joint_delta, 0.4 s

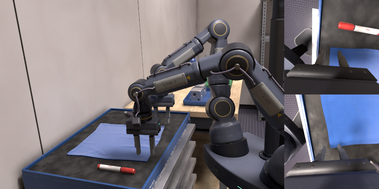R joints 25 -10 8 124 -20 62 -57, 279 -329 38, 0 0 -100, 76 -65 0, 40. L joints -46 51 -11 69 -8 73 90, 468 -102 38, -1 0 -100, 75 -66 -1, 40. Torso joints 497. Camera 801 708 491, -37 -89 -27, -91 40 -7

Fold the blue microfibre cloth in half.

R503509495512494479502500 L500505500511500484502500
